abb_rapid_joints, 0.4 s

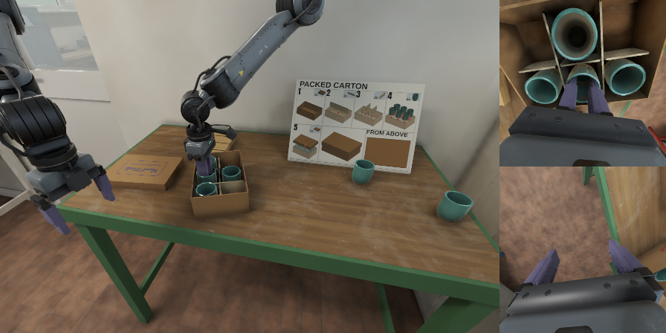R joints -26 13 -16 98 -12 -69 -16, 227 -199 133, 0 0 -100, -73 69 0, 94. L joints 4 26 -84 85 -13 -59 -24, 97 75 74, 0 0 -100, 87 -50 0, 24. Torso joints 786. Base. Camera 679 31 484, -78 25 -57, 32 95 -2
T_ROB_R: MoveAbsJ [-25.7,13.0,-16.0,97.9,-11.6,-69.3,-15.7], vmax, fine, tool0;
T_ROB_R: g_MoveTo 94.0;
T_ROB_L: MoveAbsJ [3.9,26.1,-84.2,85.2,-12.8,-59.0,-24.2], vmax, fine, tool0;
T_ROB_L: g_MoveTo 23.9;
Set_torso [786.3];
Set_base [0.0,0.0,0.0];

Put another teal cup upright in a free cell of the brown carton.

T_ROB_R: MoveAbsJ [-25.8,12.9,-16.0,97.9,-11.7,-69.3,-15.7], vmax, fine, tool0;
T_ROB_L: MoveAbsJ [4.0,25.3,-84.6,83.2,-12.3,-57.8,-24.5], vmax, fine, tool0;
T_ROB_L: g_MoveTo 13.9;
Set_base [-0.2,-0.2,0.0];
